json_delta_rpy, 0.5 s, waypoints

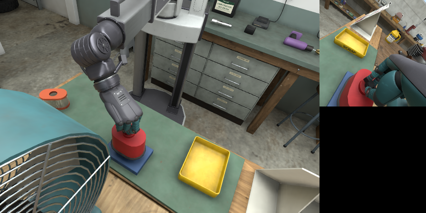R 782 112 156, 0 0 -100, 38 92 0, 8, tips 15 35 122, 24 59 122, 6 57 123, -8 29 65, -17 31 57. Camera 1111 240 610, -70 -10 -71, -28 95 13

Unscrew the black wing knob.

{"arm": {"position": {"x": 0.1, "y": -1.1, "z": 2.6}, "rotation": {"roll": 0.1, "pitch": 0.3, "yaw": 18.0}, "grip": 0.00, "thumb": {"thumb_x": 0.8, "thumb_y": 19.2, "thumb_z": -8.1}, "index": {"index_x": -1.9, "index_y": -11.1, "index_z": -3.0}, "middle": {"middle_x": -1.0, "middle_y": -9.6, "middle_z": -5.0}, "ring": {"ring_x": -0.2, "ring_y": 0.0, "ring_z": -1.5}, "little": {"little_x": 0.5, "little_y": 0.1, "little_z": 0.7}}}
